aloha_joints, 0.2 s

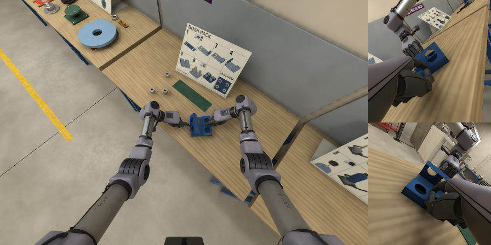R joints 33 6 50 53 -91 -99, 526 -189 15, -1 19 -98, -4 98 19, 0, tips 33 78 94, 27 112 121, 5 40 64, -11 37 58, -27 36 54. L joints 30 -7 52 50 -81 -94, 519 31 7, 1 -32 -95, -2 95 -32, 0, tips 32 -78 95, 27 -112 120, 5 -40 64, -11 -37 58, -27 -36 54. Torso joints 604. Base. Head 0 69. Camera 216 0 831, 36 0 -93, 0 -100 0
[0.515, -0.118, 0.909, 0.878, -1.413, -1.639, 0.00, 0.032, -0.078, 0.095, 0.027, -0.112, 0.120, 0.005, -0.040, 0.064, -0.011, -0.037, 0.058, -0.027, -0.036, 0.054, 0.578, 0.112, 0.879, 0.921, -1.581, -1.722, 0.00, 0.033, 0.078, 0.094, 0.027, 0.112, 0.121, 0.005, 0.040, 0.064, -0.011, 0.037, 0.058, -0.027, 0.036, 0.054, 0.604, 0.000, 0.000, 0.000, -0.001, 1.200]

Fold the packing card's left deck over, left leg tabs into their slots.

[0.509, -0.126, 0.916, 0.865, -1.407, -1.629, 0.00, 0.032, -0.078, 0.094, 0.027, -0.113, 0.120, 0.005, -0.040, 0.064, -0.011, -0.037, 0.059, -0.026, -0.036, 0.054, 0.559, 0.098, 0.898, 0.864, -1.557, -1.711, 0.00, 0.033, 0.078, 0.094, 0.025, 0.091, 0.127, 0.005, 0.040, 0.064, -0.011, 0.037, 0.058, -0.027, 0.036, 0.054, 0.603, 0.000, 0.000, 0.000, -0.003, 1.200]
